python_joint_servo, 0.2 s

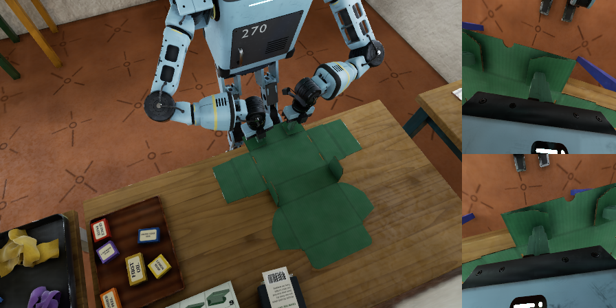R joints 67 39 -87 116 58 -76 75, 336 -116 22, 0 15 -99, -3 99 15, 0. L joints 57 23 -77 110 49 -88 81, 330 28 22, 1 -15 -99, -4 99 -15, 0. Torso joints 495. Base. Camera 869 -406 999, -46 14 -88, 35 94 -3
right.servo_j([1.171, 0.686, -1.524, 2.023, 1.012, -1.321, 1.317])
right.gripper.move(0.000)
left.servo_j([0.992, 0.403, -1.337, 1.913, 0.859, -1.539, 1.419])
left.gripper.move(0.000)
torso.move(0.495)
base.move(0.000, 0.000, 0.000)

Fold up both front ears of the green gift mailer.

right.servo_j([1.171, 0.698, -1.526, 2.064, 1.003, -1.343, 1.344])
left.servo_j([1.080, 0.384, -1.309, 1.848, 0.940, -1.596, 1.314])
left.gripper.move(0.014)
torso.move(0.494)
